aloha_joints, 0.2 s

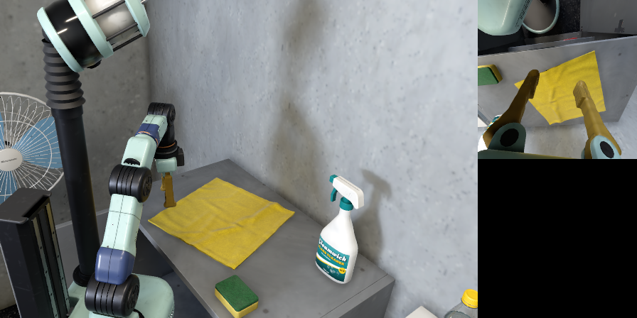R joints -88 26 51 -2 102 64, 80 316 166, 3 2 -100, -39 92 0, 62. Torso joints 672. Camera 365 -579 797, -10 87 -49, 99 15 5
[-1.532, 0.448, 0.899, -0.034, 1.774, 1.120, 0.62, 0.672]

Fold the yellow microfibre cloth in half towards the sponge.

[-1.578, 0.477, 0.940, -0.036, 1.681, 1.012, 0.53, 0.672]
